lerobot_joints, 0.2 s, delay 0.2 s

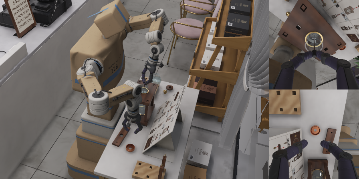R joints 116 58 -109 126 -84 11 -22, 317 -351 190, 0 0 -100, -100 3 0, 30, tips 0 -23 146, 0 23 147. L joints 122 -3 -97 92 -66 38 -31, 291 -30 286, -18 -18 -97, 71 -71 0, 5, tips 0 12 144, 0 -10 144. Torso joints 457. Base. Camera 611 -1435 1483, -20 72 -66, 95 31 5
{"right_j1.pos": 115.8, "right_j2.pos": 57.9, "right_j3.pos": -109.2, "right_j4.pos": 126.0, "right_j5.pos": -83.6, "right_j6.pos": 10.6, "right_j7.pos": -21.6, "right_grip.pos": 23, "right_thumb_x.pos": 0.0, "right_thumb_y.pos": -23.4, "right_thumb_z.pos": 145.7, "right_index_x.pos": 0.0, "right_index_y.pos": 22.7, "right_index_z.pos": 146.6, "left_j1.pos": 121.5, "left_j2.pos": -3.5, "left_j3.pos": -96.6, "left_j4.pos": 92.1, "left_j5.pos": -65.7, "left_j6.pos": 37.8, "left_j7.pos": -30.5, "left_grip.pos": 4, "left_thumb_x.pos": 0.0, "left_thumb_y.pos": 11.8, "left_thumb_z.pos": 143.9, "left_index_x.pos": 0.0, "left_index_y.pos": -9.6, "left_index_z.pos": 144.1, "t1.pos": 456.8, "forward.pos": 0.0, "left.pos": 0.0, "turn_left.pos": 0.0}

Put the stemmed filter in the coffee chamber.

{"right_j1.pos": 115.8, "right_j2.pos": 57.9, "right_j3.pos": -109.2, "right_j4.pos": 126.0, "right_j5.pos": -83.6, "right_j6.pos": 10.6, "right_j7.pos": -21.6, "right_grip.pos": 24, "right_thumb_x.pos": 0.0, "right_thumb_y.pos": -22.8, "right_thumb_z.pos": 145.7, "right_index_x.pos": 0.0, "right_index_y.pos": 23.1, "right_index_z.pos": 146.7, "left_j1.pos": 120.3, "left_j2.pos": -3.5, "left_j3.pos": -97.1, "left_j4.pos": 92.8, "left_j5.pos": -65.1, "left_j6.pos": 36.2, "left_j7.pos": -30.2, "left_grip.pos": 0, "left_thumb_x.pos": 0.0, "left_thumb_y.pos": -14.8, "left_thumb_z.pos": 128.0, "left_index_x.pos": 0.0, "left_index_y.pos": 28.4, "left_index_z.pos": 117.2, "t1.pos": 456.8, "forward.pos": 0.1, "left.pos": -0.2, "turn_left.pos": 0.0}
